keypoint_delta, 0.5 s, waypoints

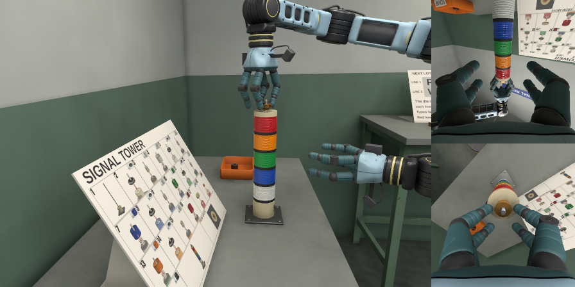R 112 96 774, 1 100 0, -69 0 -72, 33, tips 19 -24 131, 19 25 131, -19 24 131, -19 -24 131. L 241 219 676, -81 0 58, -58 0 -81, 76, tips 19 46 131, 19 -46 131, -19 -46 131, -19 46 131. Base. Camera 407, 0 25 97, 100 2 0

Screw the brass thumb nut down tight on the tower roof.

R499500477433500507562500494t500500500i500500500m500500500r500500500 L500500500497500496503500503t500501500i500500500m500500500r500500500 B500500500
